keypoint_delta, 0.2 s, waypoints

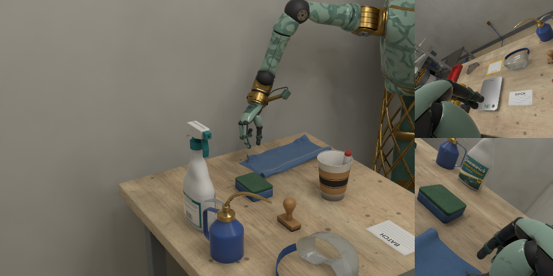R 111 776 1618, 14 96 -26, -78 -5 -62, 13, tips 13 21 104, 13 57 106, 5 37 62. L 518 441 1480, 0 100 0, 27 0 96, 81, tips 13 10 103, 18 -89 104, 3 -89 105. Camera 1739, -1 42 91, 100 3 0

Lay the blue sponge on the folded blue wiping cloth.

R500496499502501505495500499t500500500m500500500 L500500500
